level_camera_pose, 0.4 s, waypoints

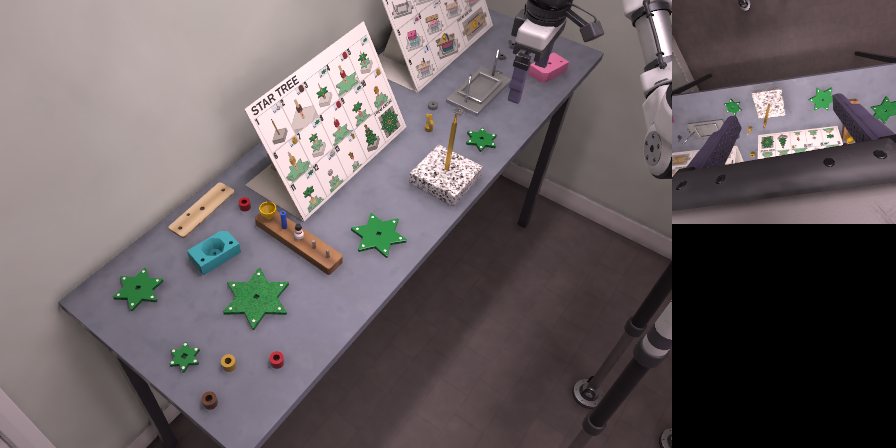R 333 702 923, 0 100 0, -56 0 -83, 110. Base. Camera 1948, -1 77 64, 100 1 0
R583675481500600500444500417110 B500500500

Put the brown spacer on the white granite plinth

R569684479495600504429500430070
